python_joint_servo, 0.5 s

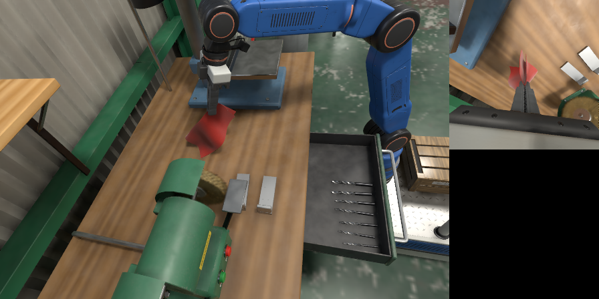R joints -28 12 64 0 87 -5, 898 262 364, 26 14 -96, -54 84 -2, 3. Camera 614 802 895, 30 -57 -77, -95 -23 -20
arm.servo_j([-0.486, 0.215, 1.110, 0.004, 1.516, -0.083])
arm.gripper.move(0.003)

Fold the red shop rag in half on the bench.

arm.servo_j([-0.579, 0.240, 0.982, 0.025, 1.802, -0.327])
arm.gripper.move(0.000)
